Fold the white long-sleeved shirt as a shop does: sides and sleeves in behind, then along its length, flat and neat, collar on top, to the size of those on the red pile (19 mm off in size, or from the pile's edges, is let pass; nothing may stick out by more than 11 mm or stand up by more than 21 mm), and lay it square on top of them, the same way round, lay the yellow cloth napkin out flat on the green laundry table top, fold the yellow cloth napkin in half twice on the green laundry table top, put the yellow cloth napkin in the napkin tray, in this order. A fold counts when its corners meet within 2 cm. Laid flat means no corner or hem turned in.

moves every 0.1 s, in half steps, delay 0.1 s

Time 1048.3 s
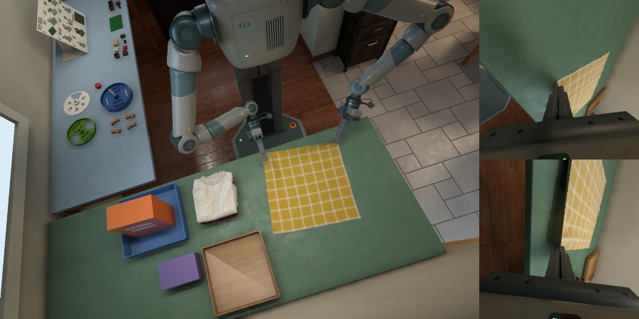C566 R480807371521563425515422439002e398742376 L568807391466567434522437425002e642699462

R496506510 L496506508483530471500
R494508510498502500500 L496506508483530473500
R494508508498502500500 L498504506483530473500
R496506508498502502500 L498504506485526477500
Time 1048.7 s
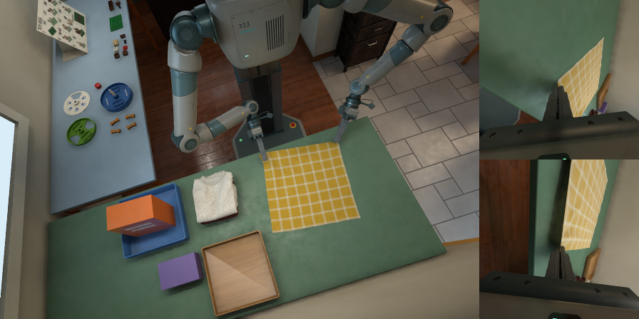C566 R480808373520562424515422439002e399744378 L567808392465566433497428431002e641700461

R496502506498502502500 L496504504489520484500
L496502504492512490500
hold
hold
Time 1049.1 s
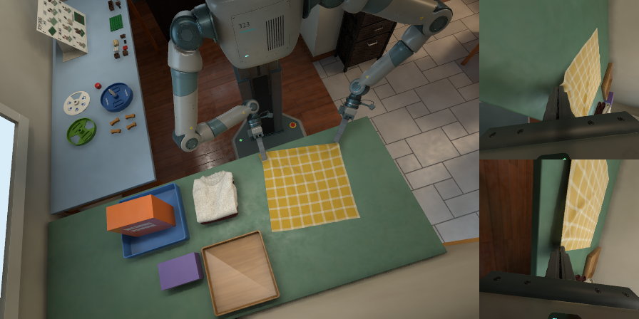C566 R479809374518562424515421440002e399745379 L567809392463565433482424437002e641701461

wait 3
L498498500
hold
hold
R498498500500500498515 L498498500500500500509
R498496498500500498509 L498494498
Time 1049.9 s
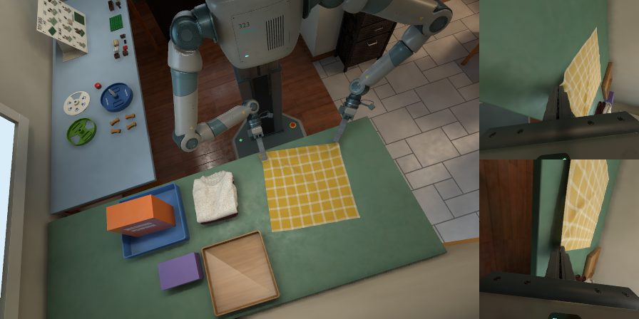C566 R479809374519562424515421440003e399745379 L567809392463565433482424437002e641701461

R498492494500500500505 L496492494500500500516
R498490492 L496488492
R500488496 L498490494
R498492510e491506518 L502492502
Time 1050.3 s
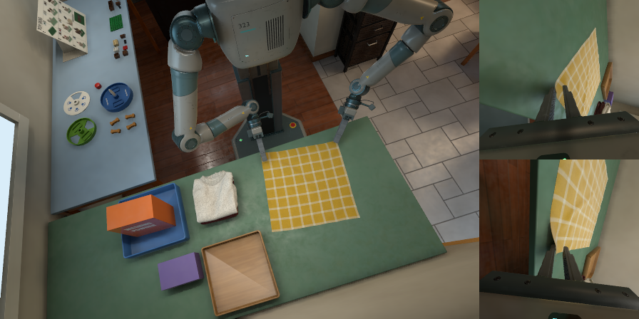C566 R479808373519562424515421440020e399744379 L567808391463565433482424437020e641700461

R495494524e483514535 L508496512
R493496534 L511496520
R491496536 L513496525
R491494534e487512538 L513494523
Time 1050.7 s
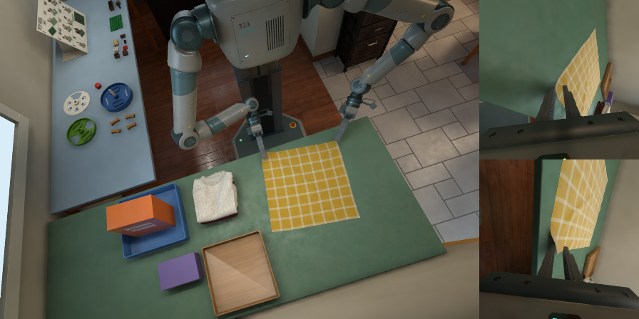C566 R479807376519562424515421440020e397746383 L568807393463565433482424437020e642699462

R491494536e480514547 L511496522
R491492536 L507494522
R491490536e482514545 L505494524
R493492526 L503492518
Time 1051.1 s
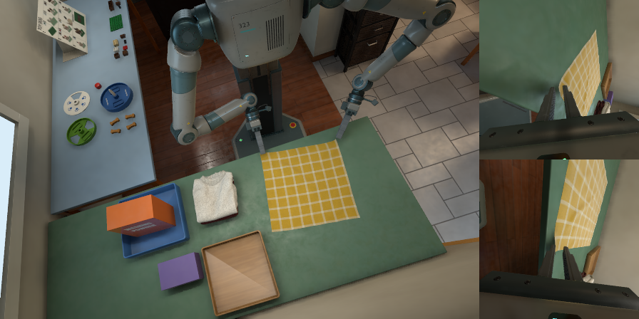C566 R478806382518562424515422440020e394748390 L570806397463565433482424437020e643697464

hold
hold
hold
hold
